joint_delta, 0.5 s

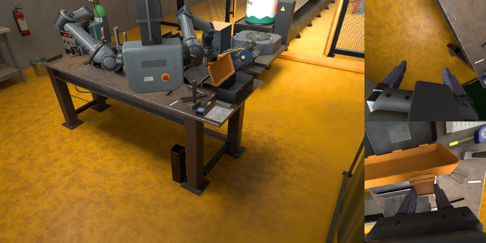R joints 122 -8 134 92 49 31 139, 520 -422 265, -2 -2 -100, -74 67 0, 44. L joints -22 135 21 94 -77 41 117, 460 456 447, 0 0 -100, 0 -100 0, 94. Torso joints 530. Base. Camera -1461 -20 1116, 81 -7 -58, -12 -99 -4

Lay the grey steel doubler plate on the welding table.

R504501499501500504499516 B500500500
